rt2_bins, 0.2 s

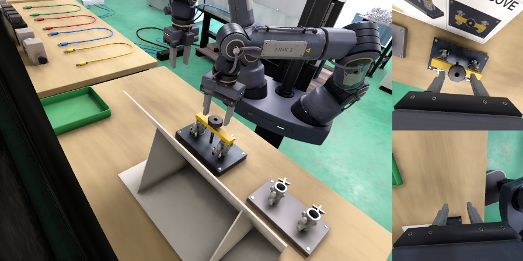R 376 -327 1023, 0 1 -100, -95 31 0, 44. L 504 -104 980, -1 0 -100, -6 -100 0, 60. Base. Camera 1045 99 1425, -67 -32 -67, -52 85 11

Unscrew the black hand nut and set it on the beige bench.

0 128 128 128 128 128 128 153 129 128 116 128 127 128 208 128 128 128
